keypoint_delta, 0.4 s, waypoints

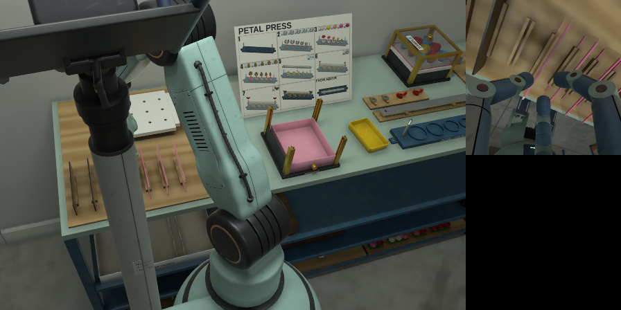R -231 903 769, 1 100 0, 95 -1 30, 27, tips 0 -21 146, 19 11 147, -18 11 147. Base. Camera 1030, 5 75 66, 100 -7 0

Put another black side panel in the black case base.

R410549472503500501495501499i500500500m500500500 B500500500
